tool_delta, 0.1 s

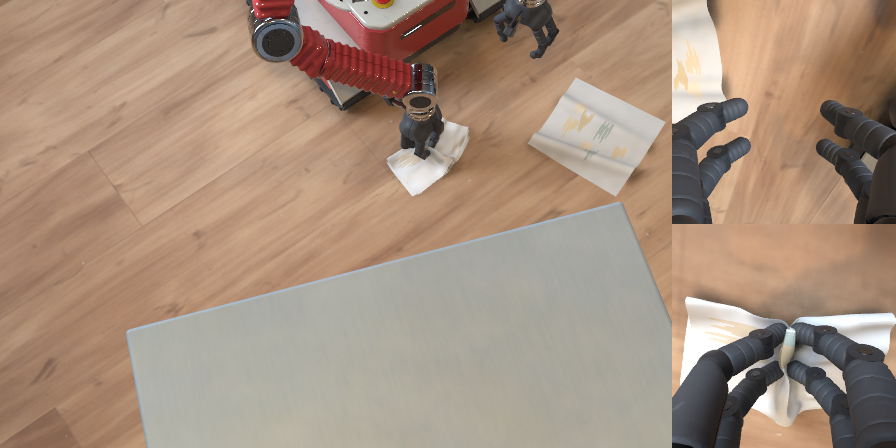R 63 2147 1182, 2 100 -1, 56 0 83, 1, tips 18 -4 147, 18 13 147, -18 9 148, -18 -7 148. L 281 1993 1346, 0 100 0, -81 0 59, 57, tips 18 36 147, 18 -37 147, -18 -37 146, -18 37 146. Camera 2164, -5 91 42, 100 6 0

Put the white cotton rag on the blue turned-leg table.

R500499490500500500499t500511495i500484493m500481492r500519491 L500500500500500500501t500501499i500500500m500501500r500499500
